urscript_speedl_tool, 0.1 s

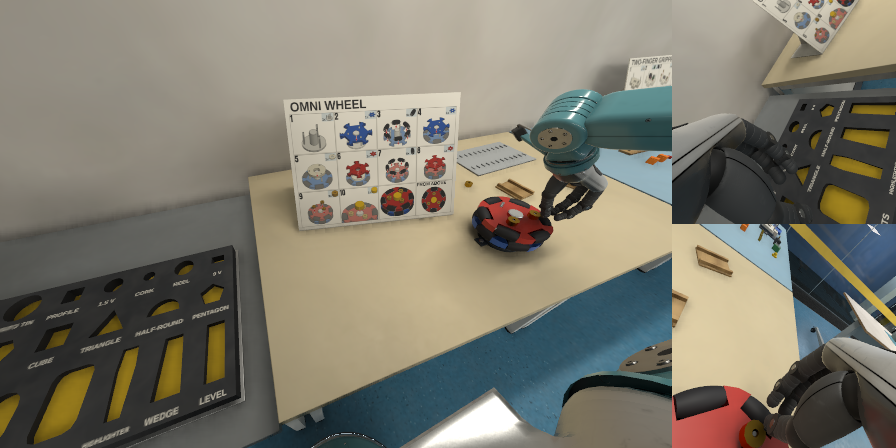R 465 319 363, 4 100 0, 100 -4 -8, 6, tips 15 38 123, 23 58 125, 6 58 124. L -429 241 12, 0 100 0, -22 0 -98, 31, tips 15 -24 125, 24 -70 126, 6 -70 125. Base. Head -23 44. Camera 414, 0 70 72, 100 0 0

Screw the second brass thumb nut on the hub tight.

speedl(in_tool([-0.043, 0.111, -0.015, -0.01, 0.01, 0.06]), a=5) # right
rq_move(223) # right
set_thumb([0.000, 0.000, 0.000]) # right
set_index([0.000, 0.000, 0.000]) # right
set_middle([0.000, 0.000, 0.000]) # right
speedl(in_tool([0.000, 0.000, 0.000, 0.00, 0.00, 0.00]), a=5) # left
rq_move(172) # left
set_thumb([0.000, 0.000, 0.000]) # left
set_index([0.000, 0.000, 0.000]) # left
set_middle([0.000, 0.000, 0.000]) # left
set_base([0.000, 0.000, 0.00])
set_head([0.00, 0.00])
